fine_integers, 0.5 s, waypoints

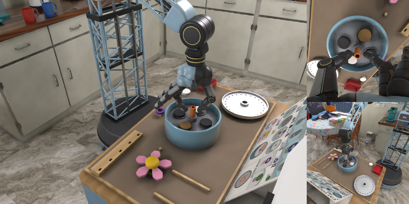R 757 -350 127, 0 0 -100, -85 -53 0, 31, tips 0 -28 176, 30 124 157, 0 26 178, -30 122 159. Camera 1179 -950 666, -59 57 -58, 71 70 -4
75697,-34999,12656,27471,-15208,-5,3144,0,-2845,17584,3034,12407,15723,0,2628,17839,-3034,12223,15924

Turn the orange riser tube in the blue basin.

75707,-34994,12656,27473,-15206,-2,1498,0,-2114,17581,3034,12354,15771,0,1687,17742,-3034,12426,15765
